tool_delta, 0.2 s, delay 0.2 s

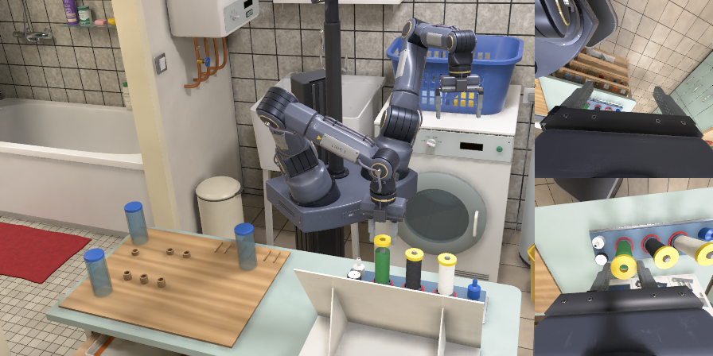R 238 941 1387, 0 100 0, 92 0 -38, 45. L 539 772 1796, -2 98 -20, 99 0 -12, 110. Base. Camera 1125, -4 47 88, 100 8 0

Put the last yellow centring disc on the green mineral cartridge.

R500500505500500500491 L500500500500500500500 B500500500
